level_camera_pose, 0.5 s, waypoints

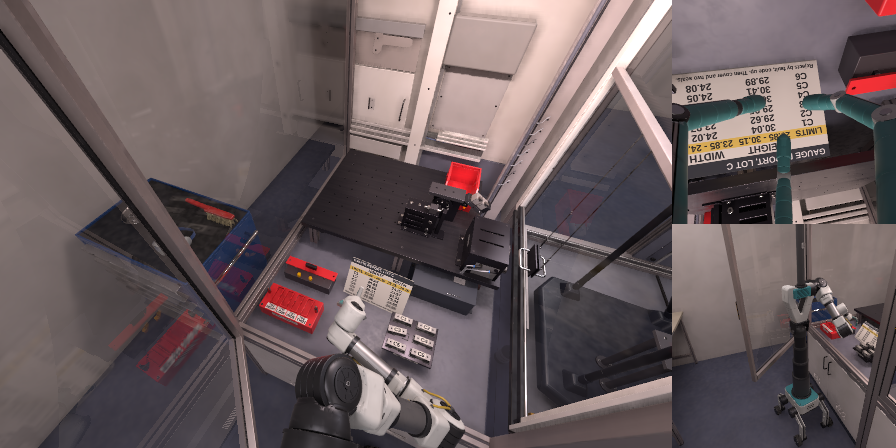R 81 1104 537, 12 81 58, -55 -43 72, 43, tips 0 -28 200, 24 14 200, -24 14 199. Base. Head -80 49. Camera 1293, 0 75 66, 100 0 0
R520776384512581558445457572043t500500500i500500500m500500500 B500500500 E500500

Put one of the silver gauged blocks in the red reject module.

R551780363515597520499480598043 E501500
